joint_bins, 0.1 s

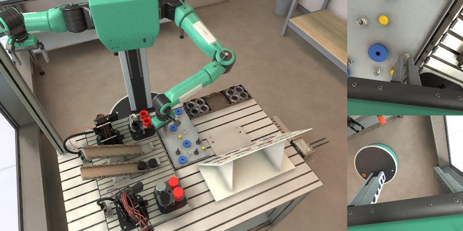R joints 110 98 -76 134 -67 116 -139, 295 -449 1169, -1 -1 -100, 0 -100 1, 110. L joints 71 28 -90 94 -107 83 -86, 572 86 839, -1 0 -100, 44 -90 -1, 7. Torso joints 660. Base. Camera 1331 -14 1926, -61 12 -78, 21 98 -1

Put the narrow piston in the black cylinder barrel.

128 128 128 128 128 128 128 255 130 128 129 129 130 130 129 0 128 128 128 128
